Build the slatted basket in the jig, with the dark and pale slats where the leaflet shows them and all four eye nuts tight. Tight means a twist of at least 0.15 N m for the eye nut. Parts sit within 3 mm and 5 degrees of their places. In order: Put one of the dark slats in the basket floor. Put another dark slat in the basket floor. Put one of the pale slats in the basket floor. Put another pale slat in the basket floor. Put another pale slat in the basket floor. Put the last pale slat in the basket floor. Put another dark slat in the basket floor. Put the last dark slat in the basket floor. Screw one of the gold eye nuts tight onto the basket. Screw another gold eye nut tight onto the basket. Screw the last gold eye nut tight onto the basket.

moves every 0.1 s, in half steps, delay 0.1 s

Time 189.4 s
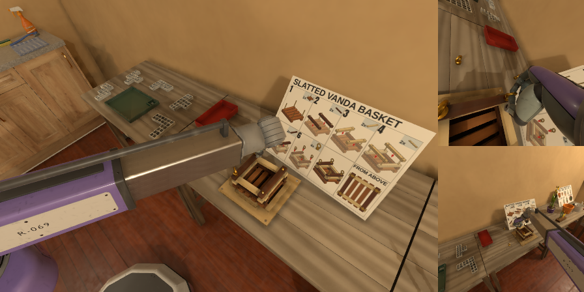C547 R513651379499600499505501600000t517540602i519556602m506536586r491531578l482532569e496597342

R496500495500620497500i499503502
R495500496500612497500t502496503
R495498496500604497500t502496504
R496500499500600497500t501498502i500499499
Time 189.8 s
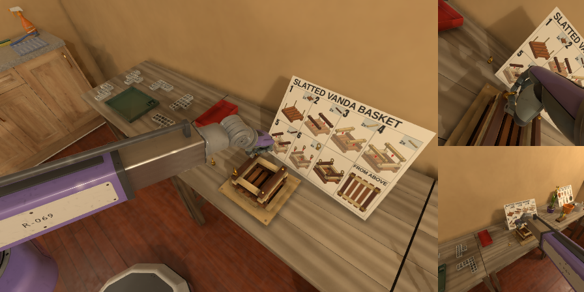C547 R513651378498600500583502555000t517539603i518560605m506537587r491531579l482533570e472596347

R496500499500602497500t501502499i501496497m500499498r500500498l501500499
R494500501498606496500t501507497i501493496m500498496r500499496l501499496
R497498500497614498500t502510494i502491495m500498496l502499496
R497498500497620498500i501494497m500498496r500499496l502499496
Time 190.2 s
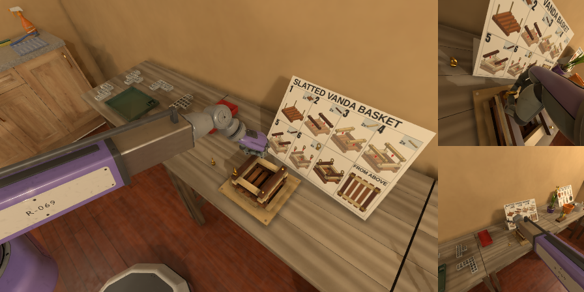C547 R512651378499600501600501491000t517540603i519557603m506535584r491531576l482532568e465596358

R497498500497620500500t501504498m500498496r500499496l502500496
R496498502497614500500t501502500i500498499m500498496r500499496l501499496
R499498502497606500500t501500501m500499496r500499496l501499496
R499496502497568500500t501500501i500501501l500499498
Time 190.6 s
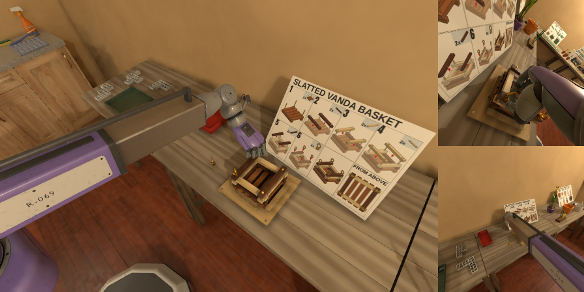C547 R511651379500600501559501419000t517543601i520553601m507533579r491530572l483531563e472597379

R500496500497496500500t501494503i499507502m500501502r500500501l500501502
R501498496499432502500t500487502i498514504m500501505r500501503l500501506
R501498496500398500500t500482503i497517503m500501506r500500504l499501505
R502498497500386500500t500483501m500501505r500501503
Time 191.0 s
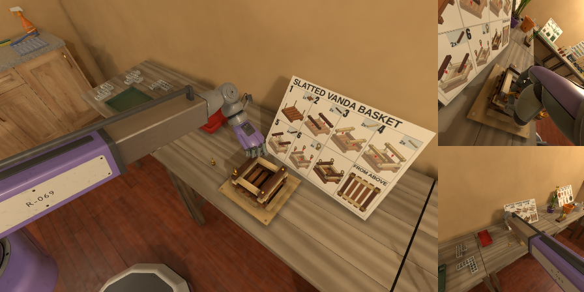C547 R511651378499600500577501436003t517532604i518566605m507534582r491530575l483531565e470596376

R502498497501382498500t499491500m500501503r500501503l499500502
R502498497501384498500t500497499m500501502l500501502
R502498497501388498500m500501502r500501502l500501504
R502498497503394500500m500502501
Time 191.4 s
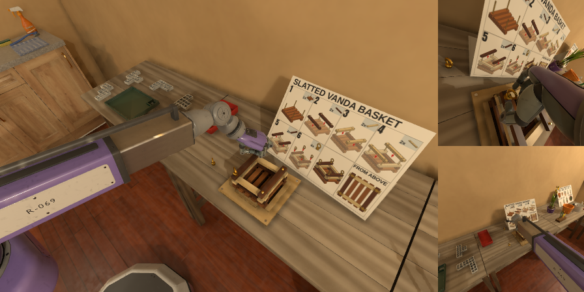C547 R512651378499600499600501506015t517523604i517572605m507535586r491531577l482532568e465596361

R504498498504398501500
R503498500504398501500
R504498501504396501500t500503500i500496500
R503498502504388501500t501505500i501495500
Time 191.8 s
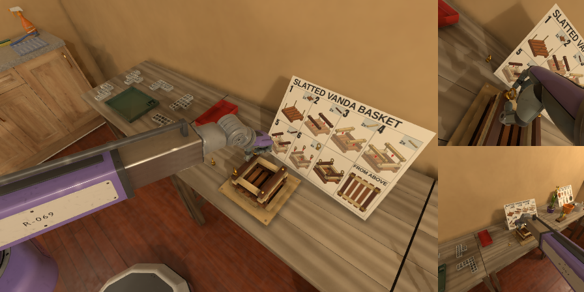C547 R512651378500600498569502573016t517523604i517573605m507537586r491531579l482532570e473596345

R502498504504382501500i501495500
R502496504503380502500i501495499
R500496503503380502500t500502500i500495499
R498496503502378504500t500502500i501495499
